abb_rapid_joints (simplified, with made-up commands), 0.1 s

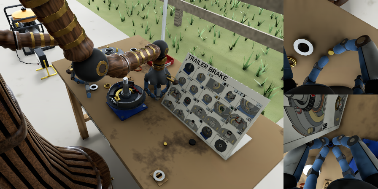R joints 15 14 -34 67 8 -79 -129, 606 -144 24, 0 0 -100, -83 55 0, 19, tips 0 -20 179, 20 0 179, 0 19 178, -20 0 179. L joints -1 -20 -5 98 -2 -78 -15, 355 199 8, 0 0 -100, -94 35 0, 25, tips 0 23 162, 146 0 157, 0 -22 163, -140 0 163. Torso joints 674. Base. Camera 22 -794 797, 45 60 -66, 81 -59 0
T_ROB_R: MoveAbsJ [14.6,14.1,-34.2,66.9,7.8,-78.6,-129.2], v10, fine, tool0;
T_ROB_R: g_MoveTo 19.4;
T_ROB_R: Set_thumb [0.0,-19.6,179.0];
T_ROB_R: Set_index [20.3,-0.2,179.4];
T_ROB_R: Set_middle [0.3,19.4,178.4];
T_ROB_R: Set_ring [-20.0,0.0,179.4];
T_ROB_L: MoveAbsJ [-0.6,-20.5,-4.8,98.1,-1.5,-77.8,-15.1], v10, fine, tool0;
T_ROB_L: g_MoveTo 25.5;
T_ROB_L: Set_thumb [0.0,22.8,162.3];
T_ROB_L: Set_index [146.2,0.0,157.2];
T_ROB_L: Set_middle [-0.2,-22.3,162.8];
T_ROB_L: Set_ring [-139.9,0.1,162.8];
Set_torso [674.3];
Set_base [0.0,0.0,0.0];

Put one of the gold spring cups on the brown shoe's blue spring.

T_ROB_R: MoveAbsJ [14.5,14.2,-34.2,66.4,7.9,-78.2,-129.1], v20, fine, tool0;
T_ROB_R: g_MoveTo 19.5;
T_ROB_R: Set_thumb [0.0,-19.5,179.0];
T_ROB_R: Set_index [20.2,-0.2,179.4];
T_ROB_R: Set_middle [0.3,19.6,178.5];
T_ROB_R: Set_ring [-19.9,0.0,179.4];
T_ROB_L: MoveAbsJ [-0.6,-20.4,-4.8,97.5,-1.5,-77.2,-15.1], v30, fine, tool0;
T_ROB_L: g_MoveTo 25.3;
T_ROB_L: Set_thumb [0.0,22.9,162.3];
T_ROB_L: Set_index [146.6,0.0,156.9];
T_ROB_L: Set_middle [-0.3,-22.1,162.2];
T_ROB_L: Set_ring [-145.6,0.1,157.2];
Set_base [0.0,-0.1,0.0];
